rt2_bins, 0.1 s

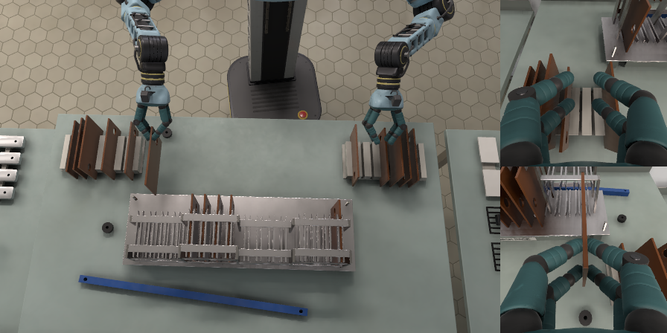R 502 -425 189, 80 -15 -58, -16 -99 3, 0, tips 19 -6 130, 19 9 130, -19 8 130, -19 -6 130. L 572 190 163, 82 -11 -57, -13 -99 0, 21, tips 18 19 131, 19 -19 131, -19 -19 131, -19 18 131. Base. Camera 961 -208 1243, -31 3 -95, 11 99 -1

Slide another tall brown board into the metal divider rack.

0 130 151 124 128 128 128 255 128 128 128 128 128 128 128 128 128 128 128 128 119 141 127 128 128 128 207 128 128 128 128 128 128 128 128 128 128 128 128 128 128 128
